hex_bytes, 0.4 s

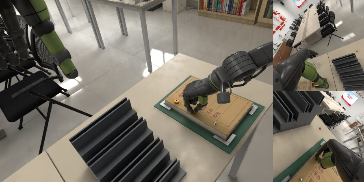R 119 516 441, 0 100 0, -89 0 45, 0, tips 5 41 122, 19 52 124, 7 44 71, -10 40 63, -21 40 57. L -152 117 217, 0 100 0, 84 0 -54, 96, tips 15 12 123, 21 -106 124, 4 -106 125, -13 -107 122, -28 -104 102. Camera 567, -11 66 74, 99 16 0

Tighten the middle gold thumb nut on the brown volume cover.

7FD8028028008007FFF917C16EC8517D29048548008008008008008008008008008038008008008007FF000800800800800800800800800800800800800800800800
